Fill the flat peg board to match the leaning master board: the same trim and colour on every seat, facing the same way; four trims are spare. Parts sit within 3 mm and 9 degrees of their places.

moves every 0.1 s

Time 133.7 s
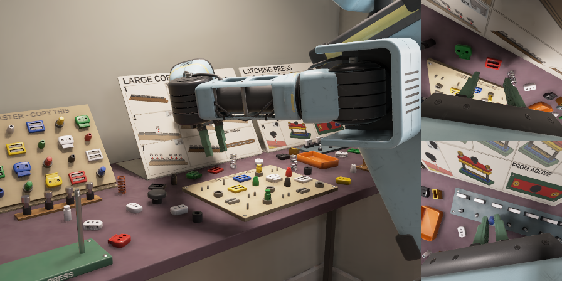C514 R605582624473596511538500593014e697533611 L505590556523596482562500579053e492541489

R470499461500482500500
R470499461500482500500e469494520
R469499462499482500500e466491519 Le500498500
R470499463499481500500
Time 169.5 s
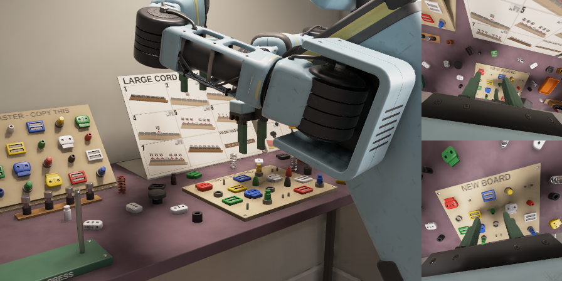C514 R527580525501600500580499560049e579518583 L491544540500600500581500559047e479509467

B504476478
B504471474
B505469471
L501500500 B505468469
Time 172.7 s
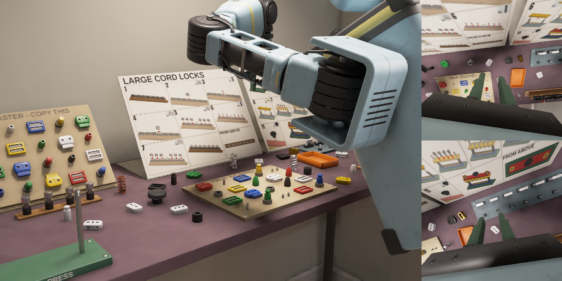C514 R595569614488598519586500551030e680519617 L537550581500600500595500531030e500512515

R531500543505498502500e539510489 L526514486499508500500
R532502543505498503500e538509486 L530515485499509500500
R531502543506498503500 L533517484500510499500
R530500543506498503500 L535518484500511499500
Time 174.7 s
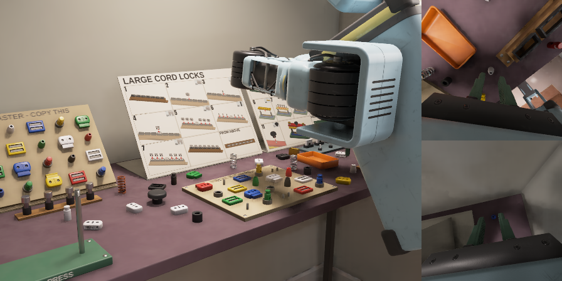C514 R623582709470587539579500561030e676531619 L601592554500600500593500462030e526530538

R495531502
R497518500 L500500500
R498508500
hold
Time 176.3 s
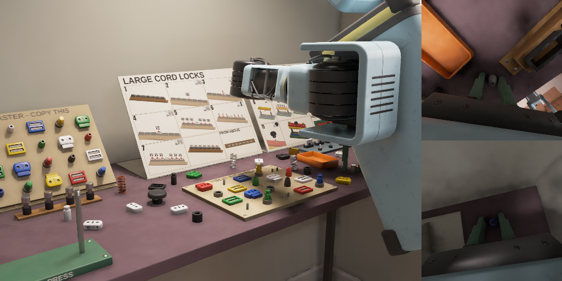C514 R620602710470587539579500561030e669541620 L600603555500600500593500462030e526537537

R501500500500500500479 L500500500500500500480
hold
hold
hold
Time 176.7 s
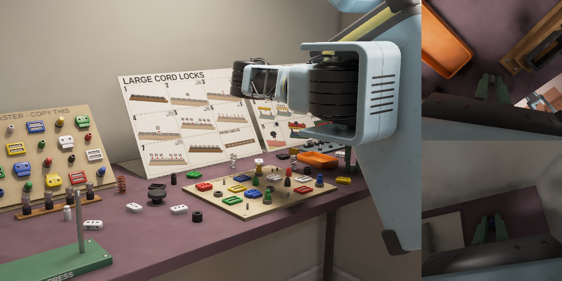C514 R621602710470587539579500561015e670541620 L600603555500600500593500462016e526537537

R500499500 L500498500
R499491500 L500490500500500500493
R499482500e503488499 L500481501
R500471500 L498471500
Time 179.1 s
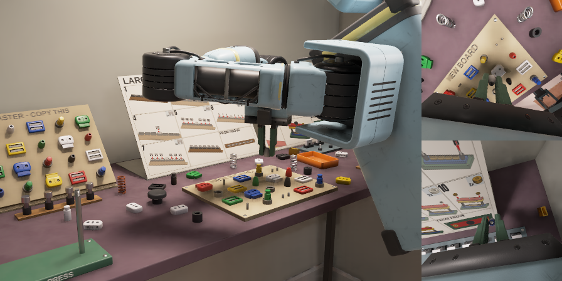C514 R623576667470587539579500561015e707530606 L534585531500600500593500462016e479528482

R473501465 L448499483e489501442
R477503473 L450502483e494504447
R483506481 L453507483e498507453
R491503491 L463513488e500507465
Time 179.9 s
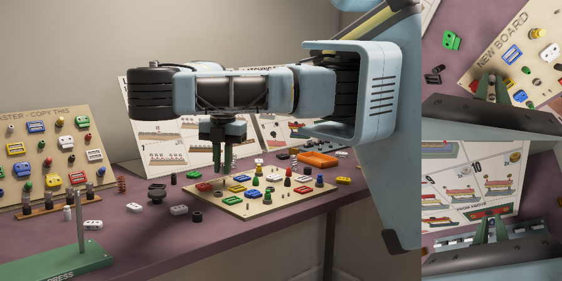C514 R614578656470587539579500561015e704529608 L508594522500600500593500462016e476533452

L502504500
hold
hold
hold
L503503500
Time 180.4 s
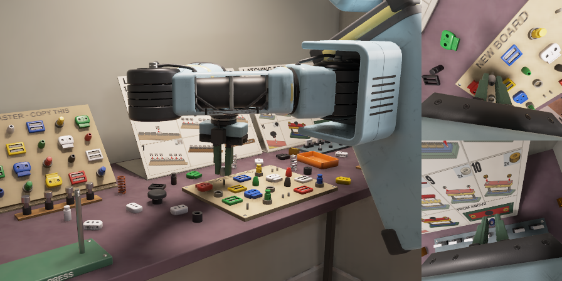C514 R614578656470587539579500561015e704529608 L509595522500600500593500462016e476533452

L505506500
L504507500
L502506501
L501507500
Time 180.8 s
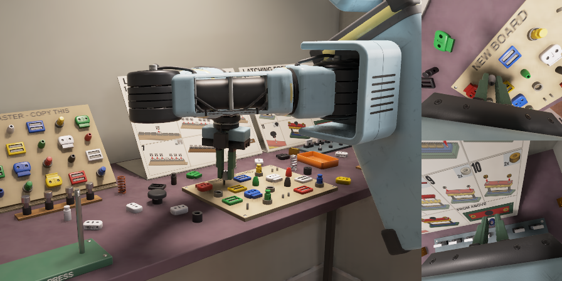C514 R614578656470587539579500561015e704529608 L510597522500600500593500462016e476535454

L500509500
L500512500
L500512499
L500508498
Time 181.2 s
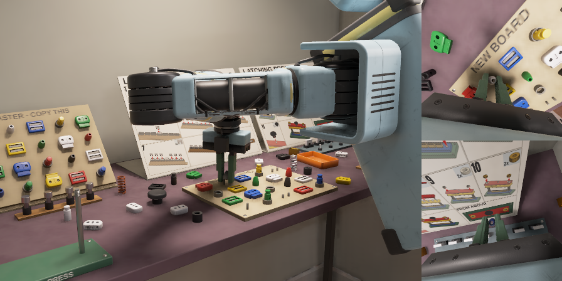C514 R614578656470587539579500561015e704529608 L511600523499600501593501462016e476536454

L500506498
hold
hold
L499496498
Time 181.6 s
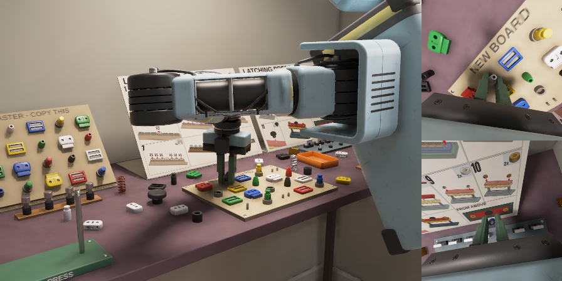C514 R614578656470587539579500561015e704529608 L511600523500600500593501462016e476536454

L499490498500500499500
L499488500506500497500
L498491501512500495500
L498495500515500493500
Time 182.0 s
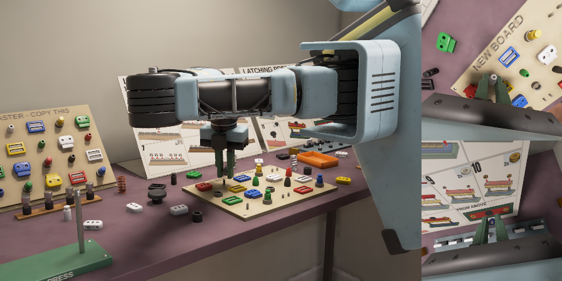C514 R614578656470587539579500561015e704529608 L510596522505599512593500462016e477535447

L499497500516500492500
L499499501516500492500
L500500501516500492500
L501501500516500492500
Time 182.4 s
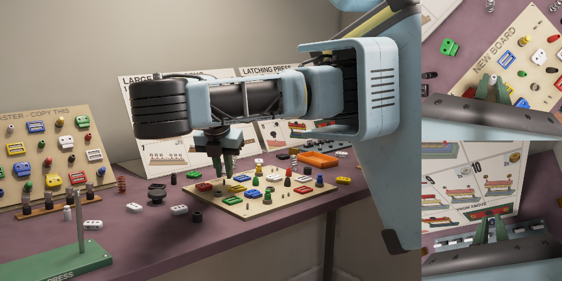C514 R614578656470587539579500561015e704529608 L510596523517592535592498462016e482536431

L501501500515500492500
L500501501512500494500
L500500501508500496500
L500500501504500498500
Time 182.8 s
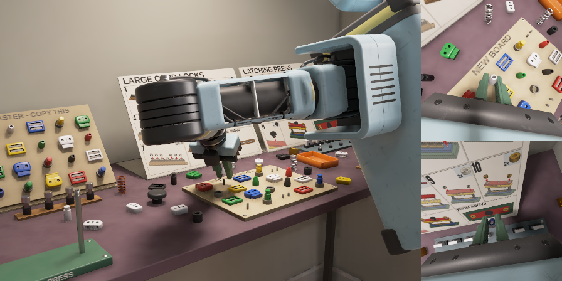C514 R614578656470587539579500561015e704529608 L510596523523584549592497461016e486536421

hold
hold
L500503500505500498500
L501504500510500496500
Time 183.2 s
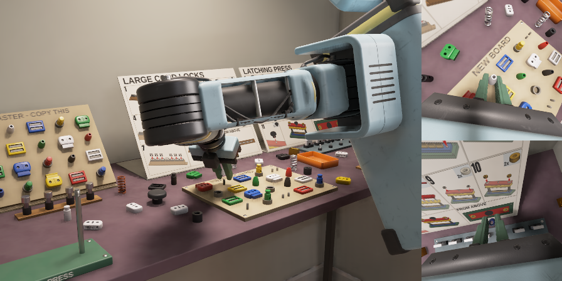C514 R614578656470587539579500561015e704529608 L510597523525580554592497461016e487536419

L501504500512500494500
L500503501512500494500
L500502501510499496500
L501500500506499498500
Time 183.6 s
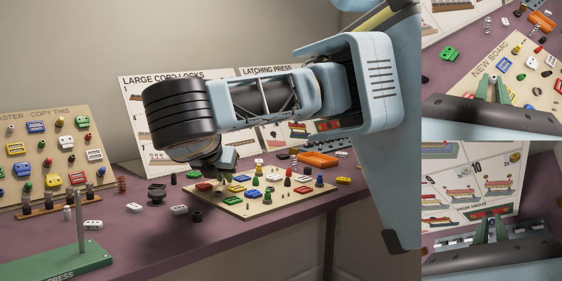C514 R614578656470587539579500561015e704529608 L511598523530569566592497461016e490535414

L500499500503500499500
L500500500
hold
hold
L499502501
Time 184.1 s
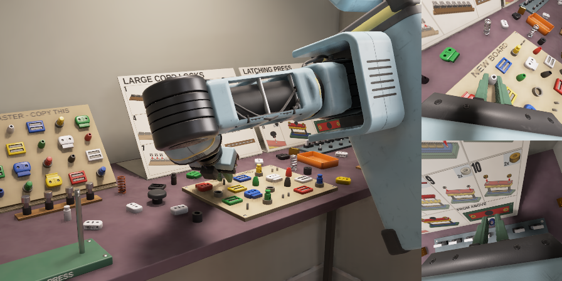C514 R614578656470587539579500561015e704529608 L511598523530567567592497461016e491535414

L498503502
hold
L500501501
hold
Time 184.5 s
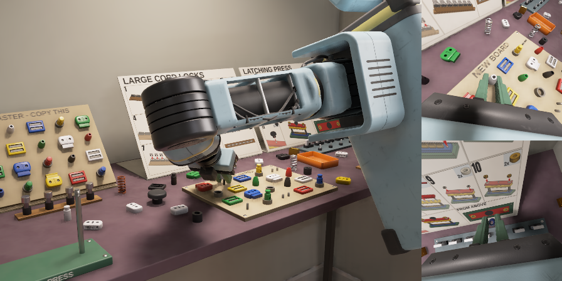C514 R614578656470587539579500561015e704529608 L510599524530567567592497461016e490535414

hold
hold
L500502500
L501504500
L501504500
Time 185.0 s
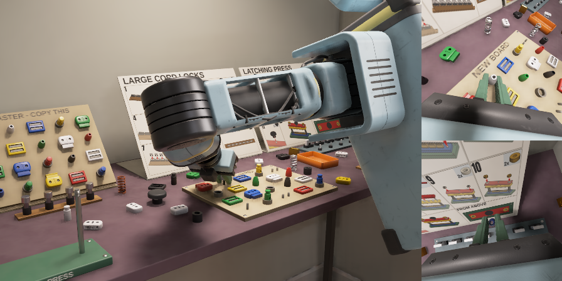C514 R614578656470587539579500561015e704529608 L510599524530567567592497461016e490536415

hold
L500502500
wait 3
L500503500
hold
L500503499499500500514
L500503499499500500506
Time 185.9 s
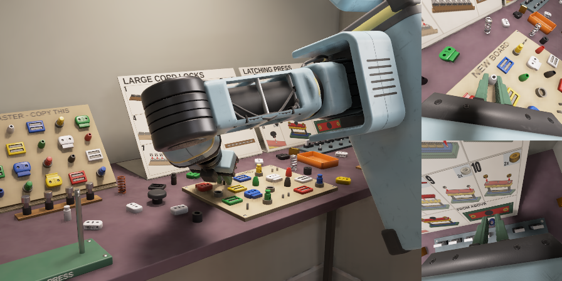C514 R614578656470587539579500561015e704529608 L511600524530567568592498461018e490536415

L499503500
hold
hold
hold
hold
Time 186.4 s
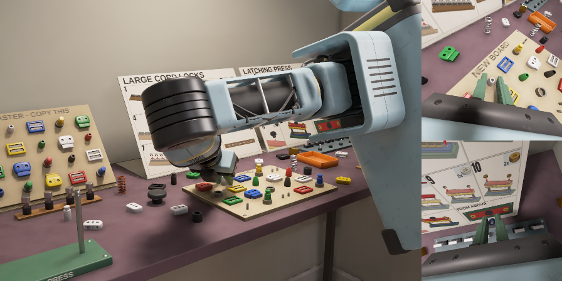C514 R614577656470587539579500561015e704529608 L510600524530567568592498461021e490536415

hold
L500497500499500499505
L500489500498500500500
L500477501494500504500
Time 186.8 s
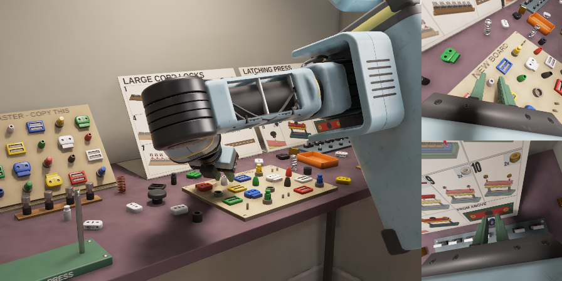C514 R614578656470587539579500561015e704529608 L510596524530569566592497461026e490535414

L500469501489500507500
L500467500486500508500
L499470499484500508500
L499476500483500508500
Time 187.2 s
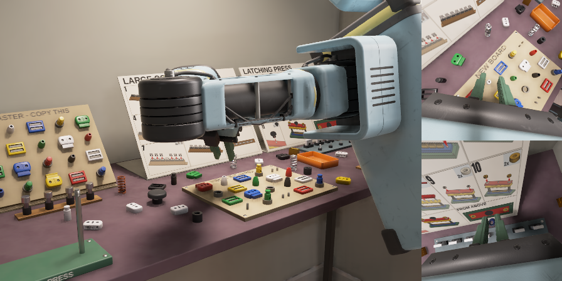C514 R614577656470587539579500561015e704529608 L510583524520585549592500461026e487534419

L500482500484500507500e484494532
L500490500490500504500
hold
hold
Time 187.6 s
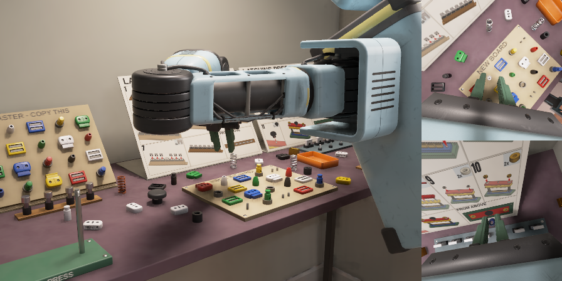C514 R614578656470587539579500561015e704529608 L510579524516591538592500462026e483532428

hold
hold
B499502498
B496506494
B493510489
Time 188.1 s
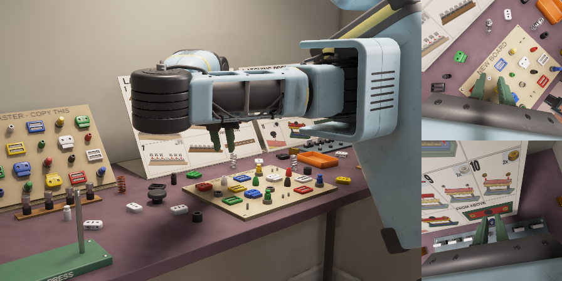C514 R615578656470587539580500561015e704529606 L510579524516591538592500461026e482532428

B491514485
B489517480
B487521476
B485524473
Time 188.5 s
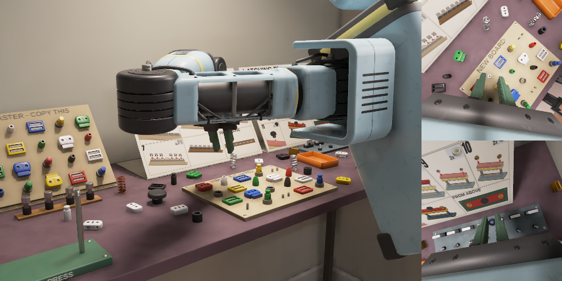C514 R622578647472587541583500555015e708529593 L509579522518591537590500455026e476532428

B483527470
B481530467
B479533464
B478535462
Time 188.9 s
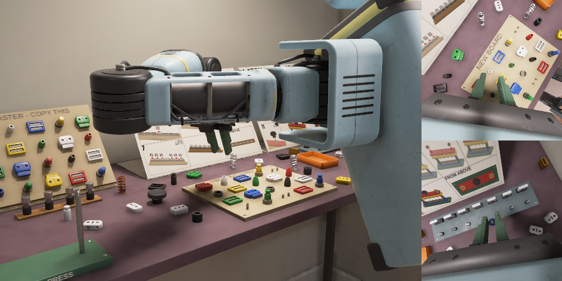C514 R633578632477587543588500547015e713529569 L508579518522591535585500447026e465532428

B478536460
B478537459
B477538458
B476539457
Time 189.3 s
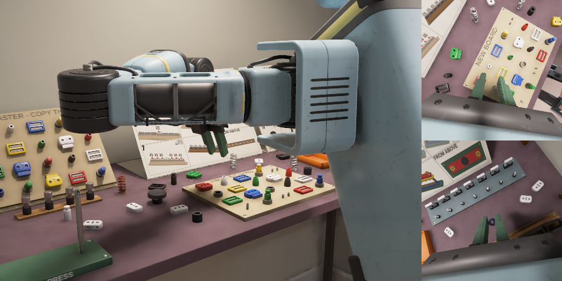C514 R644578611482587546594500535015e715529539 L506579515526591532577500436026e452532431

B476539457
B477538458
B477537459
B478536460
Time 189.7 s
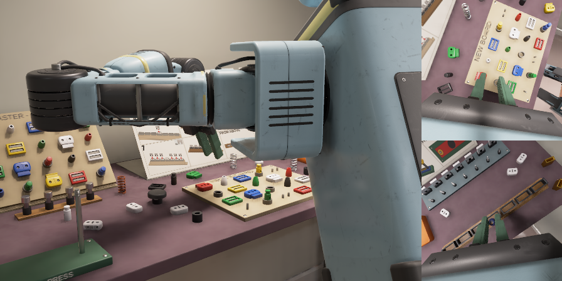C514 R653578589489587548597500523015e714529508 L503579511530591528568500427026e439532435

B479534462
B480532465
B482529468
B484526471
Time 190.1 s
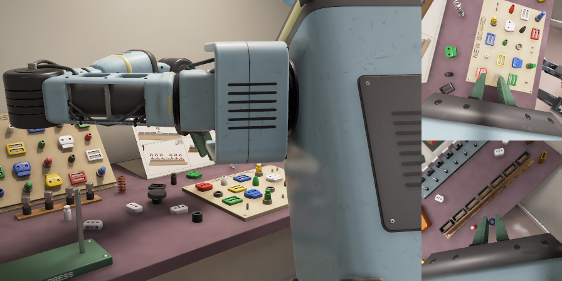C514 R657577569494587549599500512015e710529482 L500579508533591525560500420026e428532440

B485523474
B487520477
B489516481
B492513486
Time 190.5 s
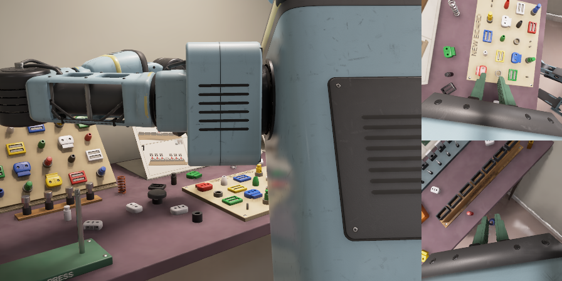C514 R660577556498587549600500505015e706529465 L498579506535591522554500416026e421532443

L501500501 B494509491
B497505495
hold
hold
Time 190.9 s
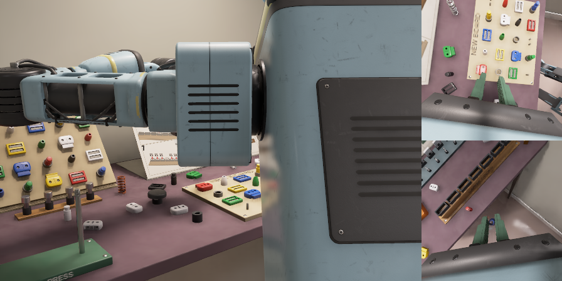C514 R660577552498587549600500503015e704529461 L497579506535591522552500415026e419532444

hold
hold
hold
R491500496500497500500 L499502506499507502524
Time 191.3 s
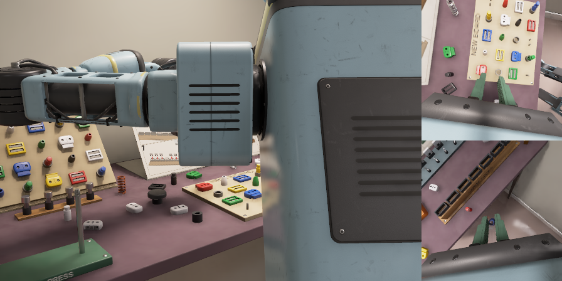C514 R660577552498587549600500503015e704529461 L498579506535591522552500415026e420532444

R480501491500494500500 L498504512498514505500
R469501486500492500500 L497504515497517506500
R460501481500491500500 L497503516497518506500
R454502478500490500500 L495503518498518506500
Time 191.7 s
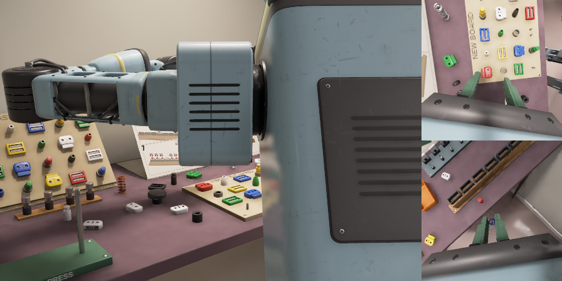C514 R647578546493587549599500514015e704529463 L497580512532594510530500405050e423533455

R452503477500489500500e494498513 L494505520499518507500
R450503477500489500500e491495518 L495506522500517507500
R449503478500490501500 L495505523500517507500
R450503478499490501500 L494504523500517507500
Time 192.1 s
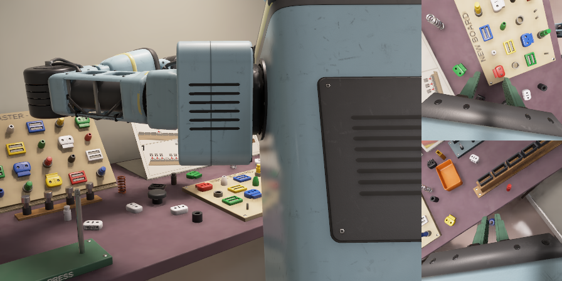C514 R628579537487587548596499528015e700528470 L494582520525597502507500400050e428533466

R451502478499489500500 L494504524501518506500
R450501477500489500500e479494530 L494504524501518506500
R450500476500490500500 L494504522501517507500
R450501475500490500500 L494505522502517507500
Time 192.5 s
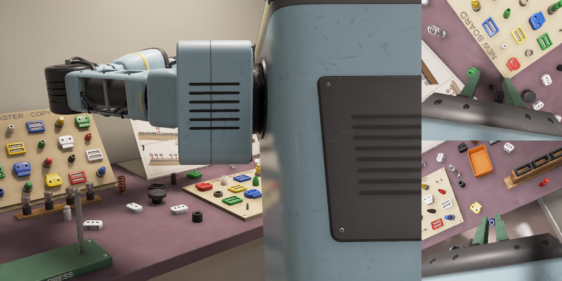C514 R606580527479587545590500543015e690526483 L492584531515599496479500402050e434533475

R449503475500490501500 L494506523503518506500
R449503477500490501500e462498534 L495507522503518506500e512497515
R450503478500489500500e457497533 L496508519504517506500
R449504477500489500500e454498531 L497510516504513505500
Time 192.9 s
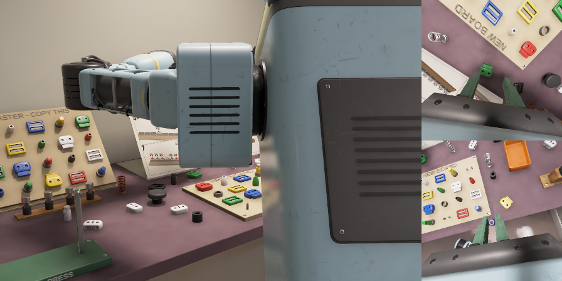C514 R581581515472587540581500558015e673526498 L489588541503600498451500413050e439533482

R448504477500490500500 L498512513503510503500
R448503477500490500500 L498510508
R448501476500489501500 L499507502500501501500
R449500475500489501500e447500516 L500502500
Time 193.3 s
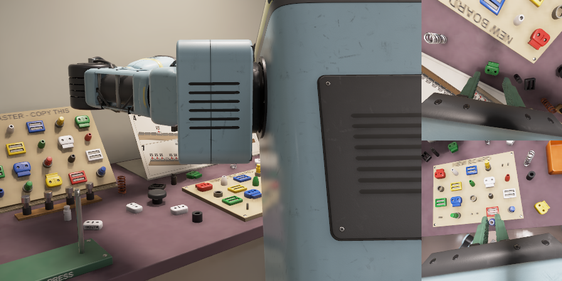C514 R558582504465587535571500570015e650526509 L488592545500600500443500418050e441534484

R449501474500490500500e443497512
R451501474500490500500e445499507
R452501475500490501500
R453505476499489501500
